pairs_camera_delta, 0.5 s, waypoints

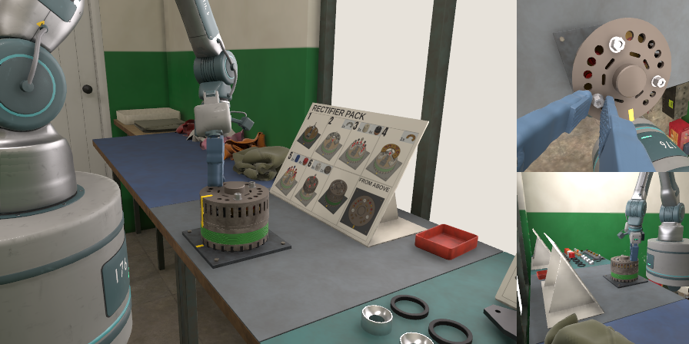R -95 20 907, -1 100 2, 0 2 -100, 17. Camera 399, 0 -96 -27

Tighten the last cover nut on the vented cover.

position x=+5 y=+1 z=-2 rotation rx=+0.0 ry=-30.2 rz=-8.8
